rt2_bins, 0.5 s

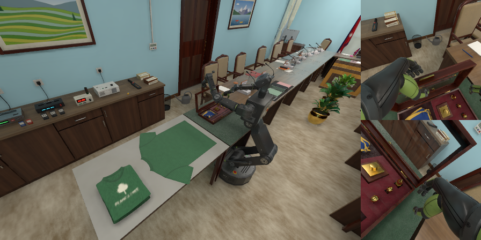R 500 -302 112, 0 0 -100, 97 25 0, 40, tips 15 20 125, 24 74 126, 7 74 125, -10 40 66, -21 39 60. L 653 -45 329, -19 -47 -86, -98 9 17, 48, tips 15 -15 124, 21 -78 125, 4 -79 125, -12 -79 122, -27 -81 110. Base. Camera -265 1481 1147, 52 -59 -62, -73 -68 4

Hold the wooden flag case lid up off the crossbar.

0 128 128 128 128 128 128 149 128 128 128 128 128 128 128 128 128 128 128 128 128 128 128 144 121 124 125 128 129 127 128 128 128 128 128 128 128 128 128 128 128 128 128 128 128 128 128 128
